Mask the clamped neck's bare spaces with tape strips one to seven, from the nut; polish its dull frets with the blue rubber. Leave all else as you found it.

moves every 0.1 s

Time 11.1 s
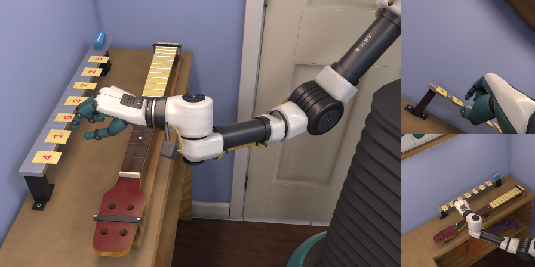C541 R445624398422562507438422505004t515532624i516558624m506544574r490540565l478539559e567635426

R501500500500500501500t499499500i499504500m500500501r500500501l501500500
Rt499493502m500500501
Rm500500502
Rl500500501
R498503500
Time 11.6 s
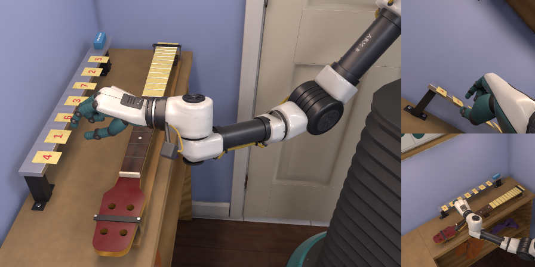C541 R444625398421561507439421505010t515529624i515564625m506544574r490540566l479539560e567635427

R493508500
R488511501
R486510501
R486507501
R488504501
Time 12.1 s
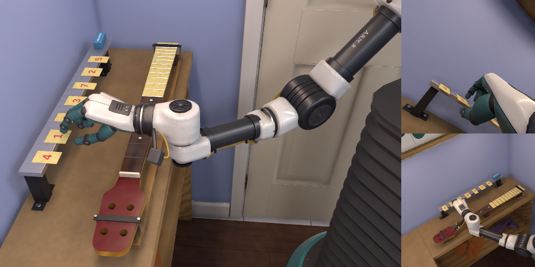C541 R438629399421561507439421506010t515529624i515564625m506544574r490540566l479539560e562631427

R491502500
R495500500
R498500500
hold
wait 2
Rt500506500i500497501
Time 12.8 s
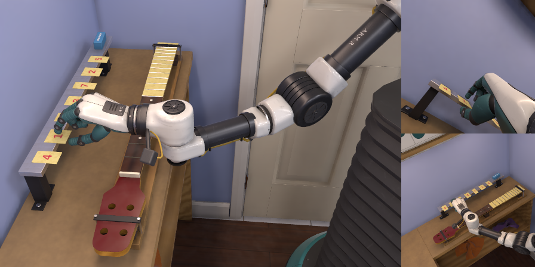C541 R435629399421561507439421505010t515529624i515564625m506544574r490540566l479539560e560629427

hold
Ri500496500
Rt500505500i501493500
Rt500505500
Ri501494500
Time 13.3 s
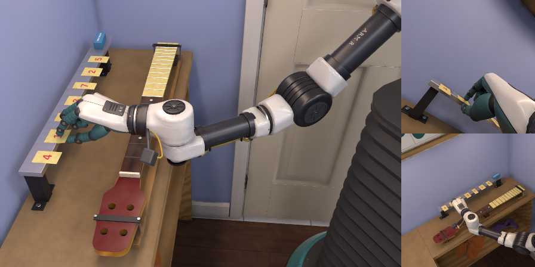C541 R435629399421561507439421505000t515537625i516557626m506544574r490540566l479539560e560629427

Rt500505500i501493500
Rt500505500
R500499500t500502499i500497499
R499496500t501504498i501495498m500500498r500500498l500500498
R498494500m500500497r500500497l500500497
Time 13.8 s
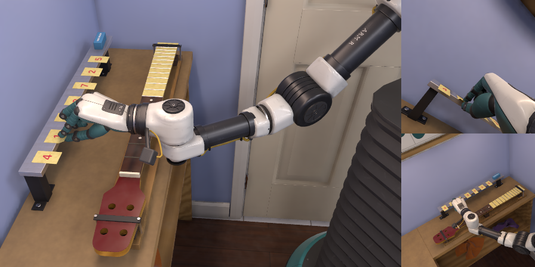C541 R435628399421561507439421505000t515539625i517551625m506544574r490540566l479539559e559629427

R498492500i500499499m500500497
R498491500m500500497r500500497l500501498
R497490500m500500497l500501498
R496490500
R496489500r499501498
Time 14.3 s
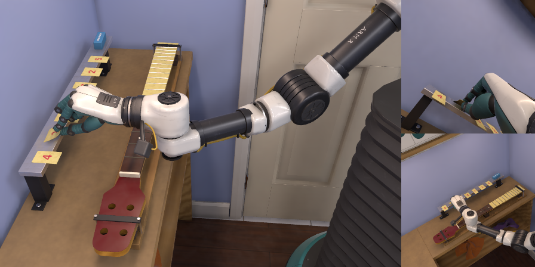C541 R433624399421561507439421505000t515538624i517550625m506544569r490540562l479540556e558627426

R498488500
R500488499
R502488499
R504490499
R505493499
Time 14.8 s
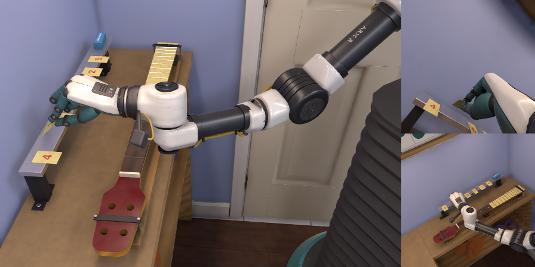C541 R432618399421561507439421505000t515538624i517550625m506544569r490541561l478540555e557626425

hold
hold
hold
R513499497499500497500
R526498493498500495500
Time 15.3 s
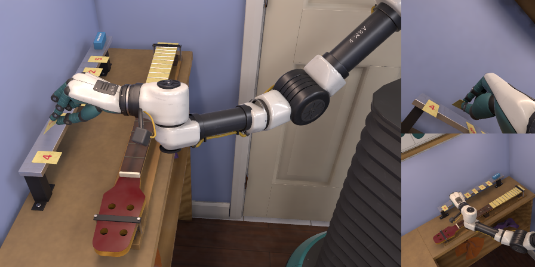C541 R433617399422562507439421506000t515538624i517550625m506544569r490541561l478540555e558627425

R539499488498501493500
R545501485498502491500
R547505484497502490500
R546510484497502490500
R543517485498502490500
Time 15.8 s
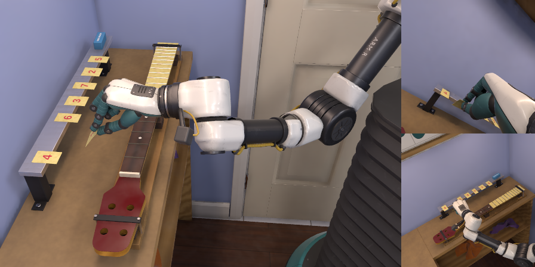C541 R456619392432574505427432511000t515538624i517550625m506544569r490541561l478540555e572635416

R539522485498502491500
R527522490498502493500
R515519495499501495500
R505511499
R502506499500500499500
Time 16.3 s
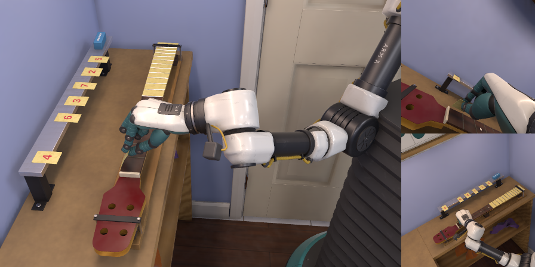C541 R468628388441581504420441514000t515538624i517550625m506544569r490541561l478540555e582638412

hold
hold
hold
hold
R500503500500501500500
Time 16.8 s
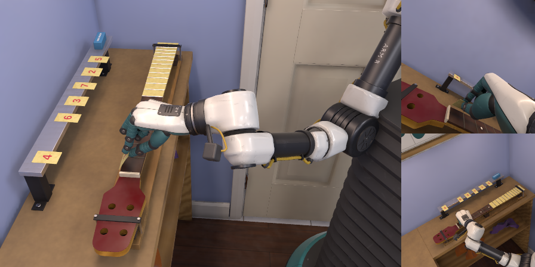C541 R468628388441581504420441514000t515538624i517550625m506544569r490541561l478540555e582638411

R500505500500501499500
R500505500499501495500
R501504500499501490500
R502504499499500488500
R504505499499500487500
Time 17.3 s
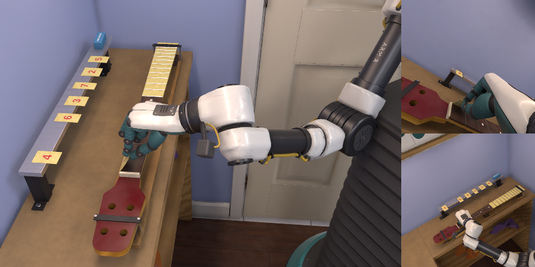C541 R468630388451587504414451516000t515538624i517550625m506544569r490541561l478540555e579636410

R504507499499500485500
R502507499499500484500
R501507500499500483500
R500507500498500483500
R499506500498500483500
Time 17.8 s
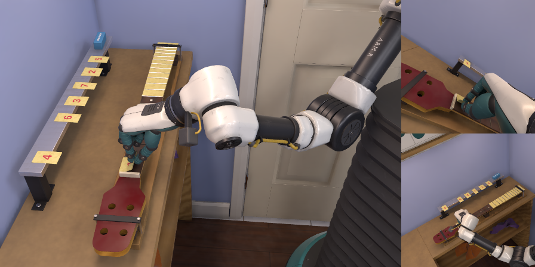C541 R470634387476597501404477517000t515538624i517550625m506544569r490541561l478540555e571630409

R498505500498500483500
R497504500499500482500
R498503500499500484500
R499502500499500490500
hold
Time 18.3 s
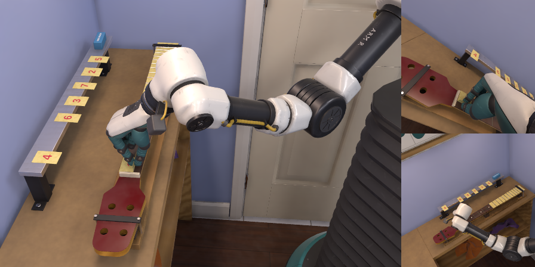C541 R469636387503600499402503517000t515539624i517550625m506544569r490541561l478540555e560621409

R502501500500500499500
hold
hold
R501500500500500499500t501511496i500497498m500500499l501500499
R500501500500500497500t501514495i501494497m500500497r500501498l500501498
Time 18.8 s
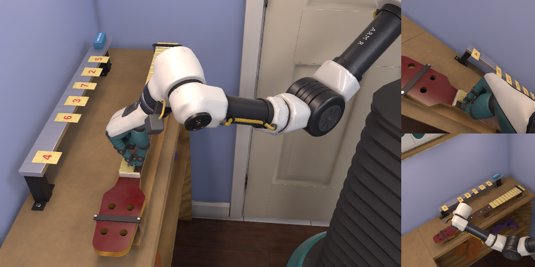C541 R469636387505600499402505517000t515539624i517550625m506544569r490541561l478540555e559620409

R500502500500500496500i501494497r500501497
Ri501494497m500500497l500501498
Ri501494497m500501497r500501498l500501498
hold
hold
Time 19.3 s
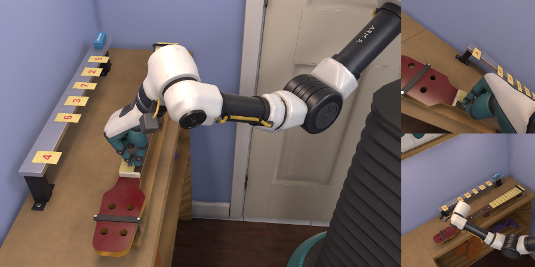C541 R469636387508600499402508517000t515540624i517550625m506544564r490542557l478542552e558619409

Rt500496500i500500501m500499501l501500500
Rt500491502r500500501
Rt499490502
R502502499t499490501
Rt500490501
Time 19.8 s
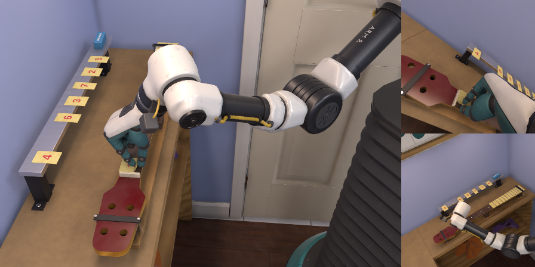C541 R469636388508600499402508517000t515531626i517549625m506544565r490542558l478542552e558619409

Rt500490501
Rt500490501
Rt500490501
Rt499490500i500501500
Rt497490500
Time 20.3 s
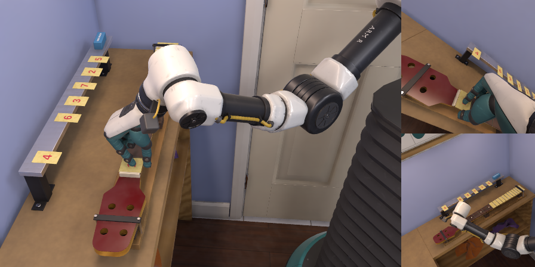C541 R469636388508600499402508517013t515518627i517549625m506544565r490542558l478542552e558619409

Rt496490499
Rt496490499
Rt497490499
R502499500499499499500t498490499
R504497501499496498500t499492499
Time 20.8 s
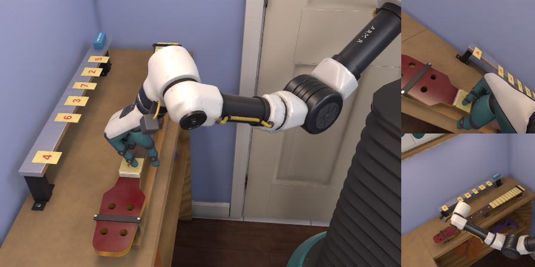C541 R469636387509600499402509517024t510505626i518545623m506544565r490542558l478542552e558619409

R506496502500494498500t499493499
R507498501500494498500t499494499
R507502500500496498500
R505504499
R503505499
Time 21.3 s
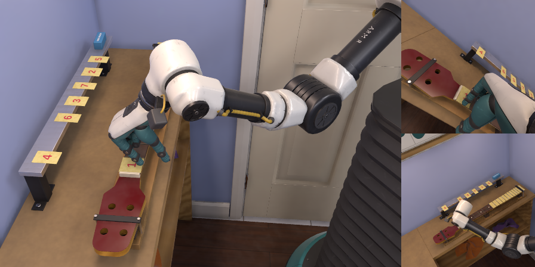C541 R472636388512599499401512509035t509494624i518545623m506544565r490542558l478542552e558620411

hold
R500500500
R498496500
R493495500
R487496501
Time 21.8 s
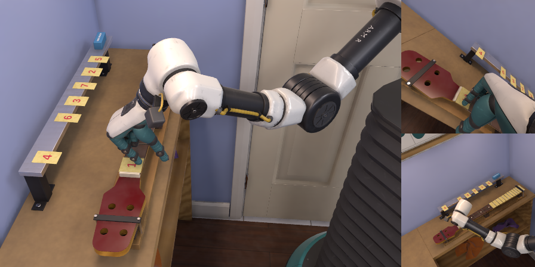C541 R471635388513599499401513509035t509494624i518545623m506544565r490542558l478542552e557618410

R484500502
R486502502
R492505500
R497506499
R500505499
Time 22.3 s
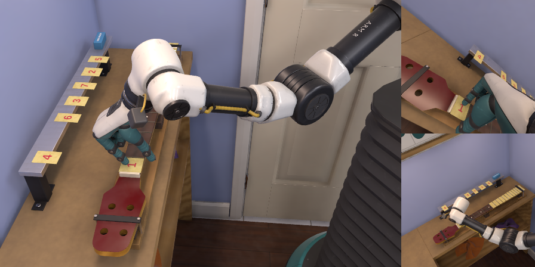C541 R464636388513599499401513509035t509494624i518545623m506544565r490542558l478542552e553614411

hold
R502499500
R502494500
R502487500
R502480500
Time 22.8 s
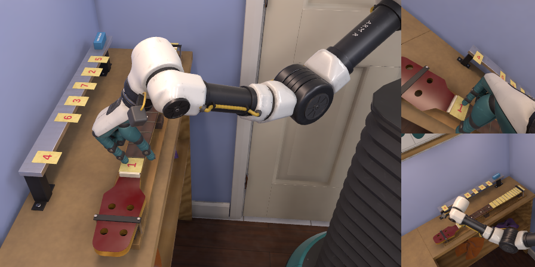C541 R465634388513599499401513509035t509494624i518545623m506544565r490542558l478542552e553614411

R503482499
R502490499
hold
hold
hold
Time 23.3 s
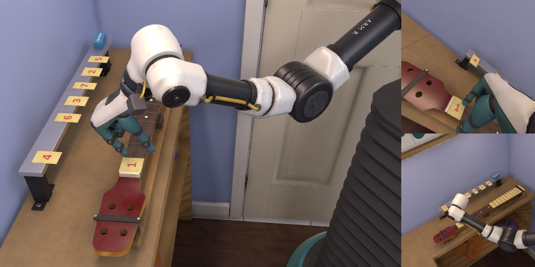C541 R465630388512599499401513509035t509494624i518545623m506544565r490542558l478542552e552612410

R501497512500500506500t506504500i498512503m500500510r500498508l500497508
R500495526501500511500t506510500i497520502
R499494539501500516500
R498492544501500519500t502510499
R497492547502500520500t501512500
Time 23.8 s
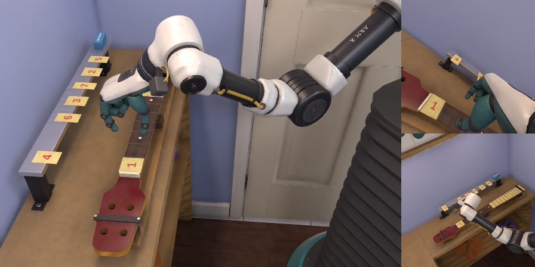C541 R463627405489599500401489509032t515507624i515564625m506544575r490540566l478539560e556623420

R497492547502500520500t501514500
R496494548502500520500t500515500
R496495548502500520500t500514500
R495496548502501521500t500505500i500499500
R494497548502501521500t501508498i502490497m500500498r500500499l501500499
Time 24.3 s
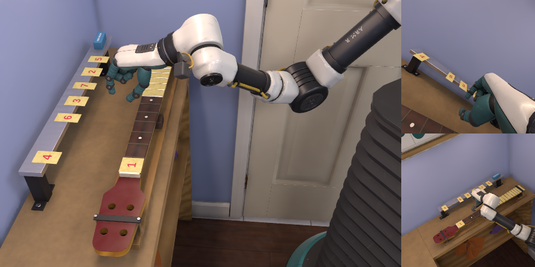C541 R459623429455589504411454508014t515524624i515564625m506544575r490540566l478539560e564635447

R493499547502500521500t500504500i500501500m500500499r500500501l501500500
R492500548502500521500t500509498i501493498r500500499l501500499
R491503547502500521500t501518495i502485494m500500497r500500497l500500498
R489505544501500520500t500501500i499500500m500500501r501500500l500501500
R489508535501500516500t499494502i498510503r500500501l500500501
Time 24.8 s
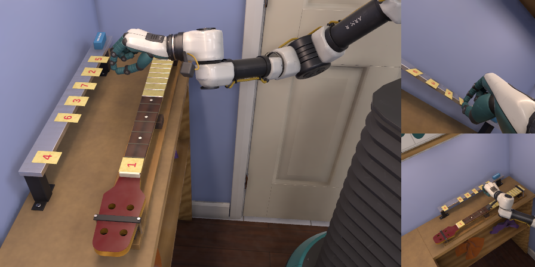C541 R452623453427568506433426507000t516536622i517554623m507544573r491540565l479539559e574633478

R491508525501500512500t499491503
R495506512501500507500
R498503504i500502500
hold
hold
hold
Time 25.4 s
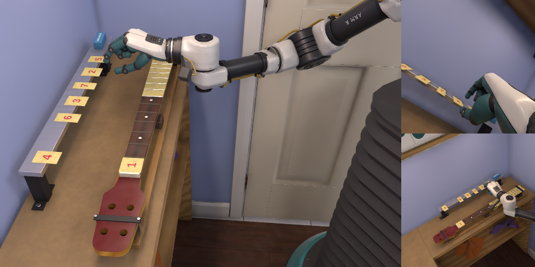C541 R450625458421561507439421506010t515529624i515564625m507544575r490540566l479539560e575630484

R495506500
R489511500
R486512500
R486509500
R487505501
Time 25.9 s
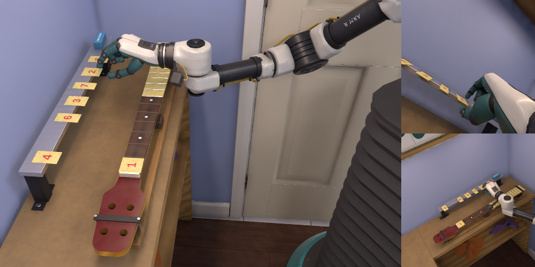C541 R445628458421561507439421506010t515529624i515564625m507544575r490540566l479539560e572631480

R489502501
R493501500
R496501500
hold
R500500500
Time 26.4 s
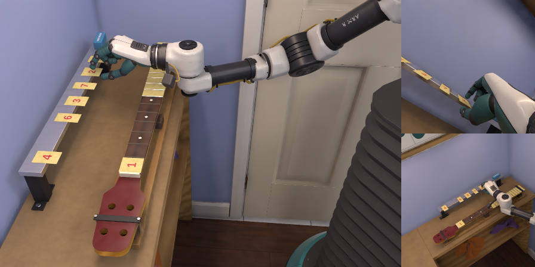C541 R441629459421561507439421506010t515529624i515564625m507544575r490540566l479539560e569630477

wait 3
Rt500505500i500496500
hold
Rt500505500i500495500
Rt500504500i501495500
Rt500504500i501495500
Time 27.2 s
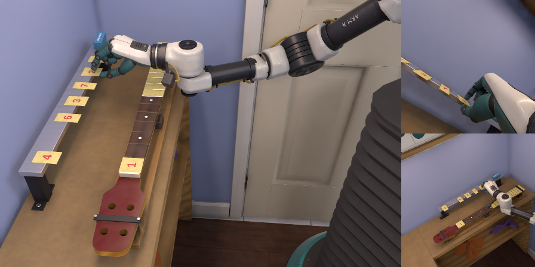C541 R441629459421561507439421506002t515535624i516559625m507544575r490540566l479539560e569630477

Rt500504500i501495500
Rt500504500i500495500
Rt500504500i500495500
Rt500504500
Rt500501499
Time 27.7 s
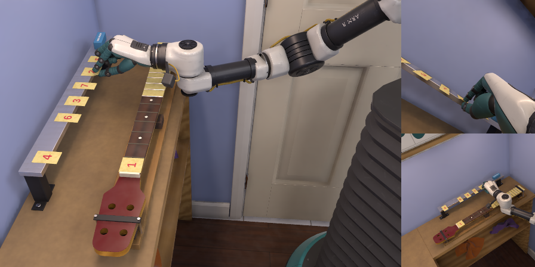C541 R441629459421561507439421506000t515539625i516554626m507544575r490540566l479539560e569630477

Rt500504499i501494498m500500498r500500499l500500499
Rm500500497r500500497l500500498
R500499499i501495498m500500497l501500497
R499497499m500500497r500500497
R498494500m500500497r500501498l500501498
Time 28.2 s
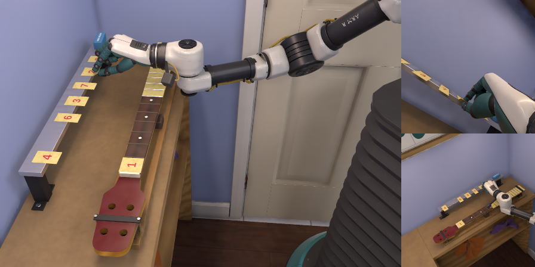C541 R440629459421561507439421506000t515540624i516553626m507544571r490540563l479539557e569630477

R498492500r500501498
R497490500m500500498l500501499
R497491500
R496490500t501503498
R496489499l500500499
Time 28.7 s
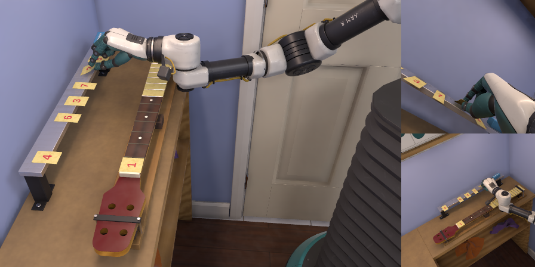C541 R439624459421561507439421506000t515540624i517552625m507544568r490541561l479540555e567629476

R497488499
R499488499
R502488500
R504490500
R504494499
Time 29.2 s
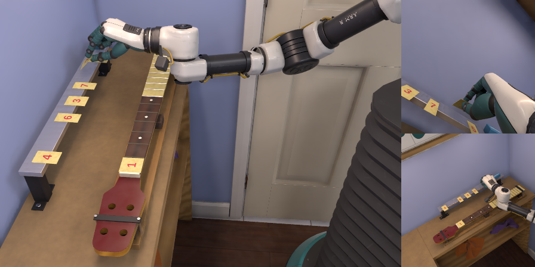C541 R438618459421561507439421506000t515539624i517552625m507544568r490541561l478540555e565628476

R503497499
hold
hold
hold
R508499489500500499500
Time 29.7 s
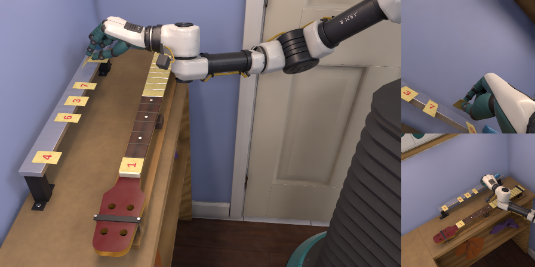C541 R439617459421561507439421506000t515539624i517552625m507544568r490541561l478540555e565628477

R516498478499501498500
R522499466499501496500t501504499i500498499
R524500460499501496500
R524501456499501496500
R523502455498502496500
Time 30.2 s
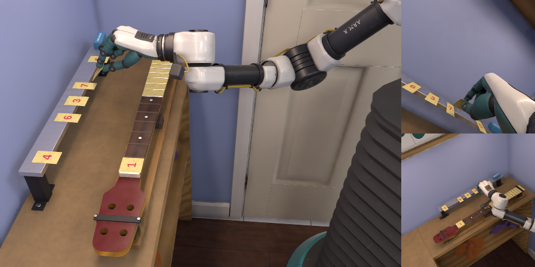C541 R449617443425566507435425508000t515540624i517552625m507544568r490541561l478540555e569635466

R522503455498502495500
R521503454498501495500
R521505455499501495500
R520506455499501496500
R520509455499501496500
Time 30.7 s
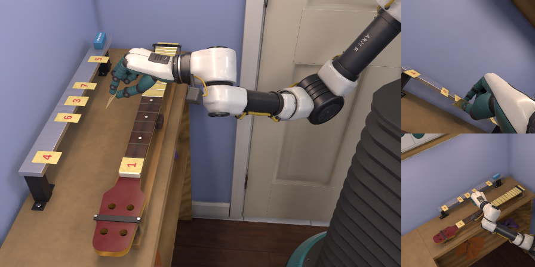C541 R459620420431572507429431512000t515540624i517552625m507544568r490541561l478540555e574641441

R519510455498501496500
R518514456498502496500
R517518460498502496500
R513518472499501497500
R508515485499500498500
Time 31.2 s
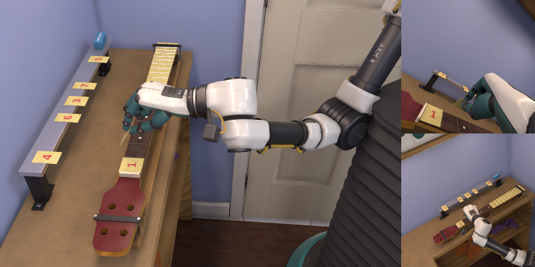C541 R468627400436577507425436516000t515540624i517552625m507544568r490541561l478540555e583642421

R504509494
R502505498
hold
R501502500
hold
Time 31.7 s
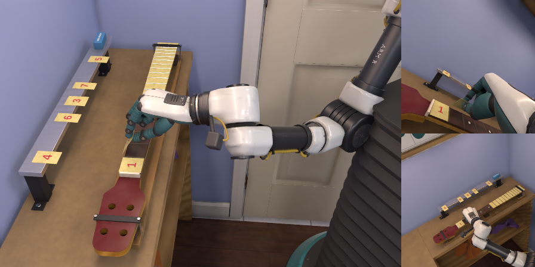C541 R469629398437577506425437516000t515540624i517552625m507544568r490541561l478540555e584642420

hold
hold
R501502500
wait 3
R502503499501500500500
R503505498502500499500
R503505499501500495500
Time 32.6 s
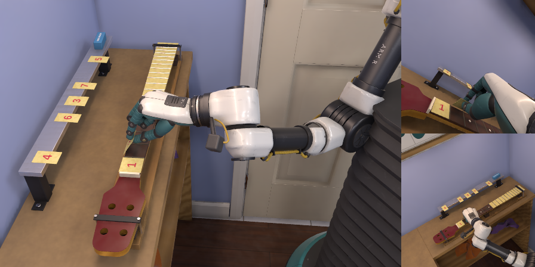C541 R469630398437577507424437516000t515540624i517552625m507544568r490541561l478540555e585642420

R502504499500500491500
R502504499499500489500
R504505499499500488500
R504506499498500486500
R503507499498500484500
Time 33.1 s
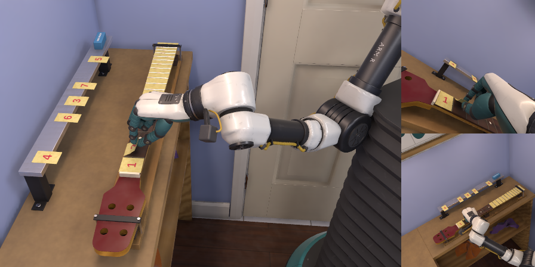C541 R471632398455589505412455517000t515540624i517552625m507544568r490541561l478540555e580639417

R501507500499500483500
R500506500499500482500
R499505500499500482500
R498505500498500483500
R498504500498500483500
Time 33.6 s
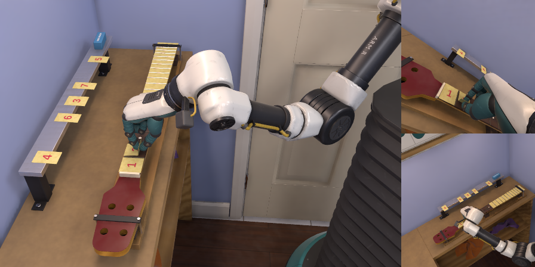C541 R471636398485599503403484517000t515540624i517552625m507544568r490541561l478540555e569632416

R498503500499500484500
R499502500499500490500
R500501499500500496500
hold
hold
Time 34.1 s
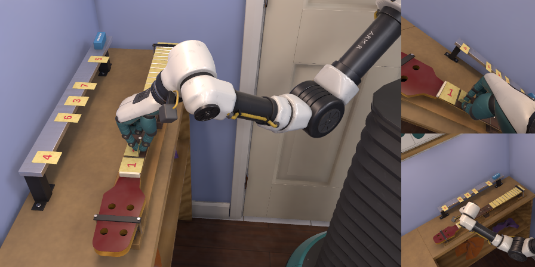C541 R471636398497600502402497517000t515540624i517552625m507544568r490541561l478540555e563627416

hold
R503500500500500507500
R504499499501500514500
R505498499502500517500
R504496499502500518500
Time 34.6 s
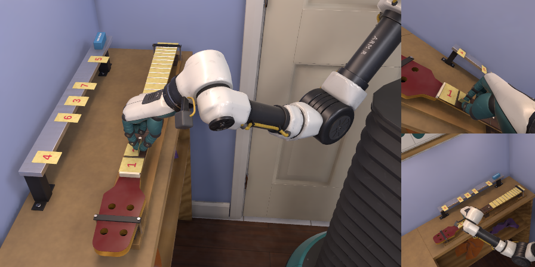C541 R471636398483598503403482517000t515540624i517552625m507544568r490541561l478540555e569632416

R504496500502500518500
R503495500501500518500
R502495500501500517500
R501495499501500517500
R500495499502501514500
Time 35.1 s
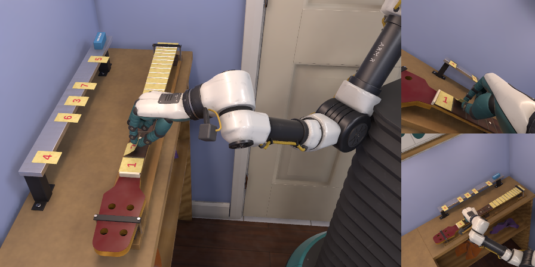C541 R471632398454589506413454516000t516540624i517552625m507544568r490541561l478540555e580639417

R499497499501501509500
R501501499500500502500
R502505499500500496500
R503506499499500489500
R502507499498500485500
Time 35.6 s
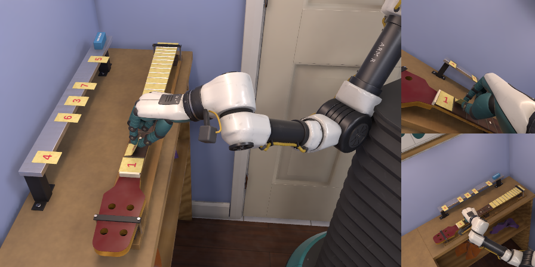C541 R471632398456590506412456517000t516540624i517552625m507544568r490541561l478540555e580639416

R501507500498500483500
R500507500499500483500
R499506500499500483500
R499505499498500483500
R498504499498500483500
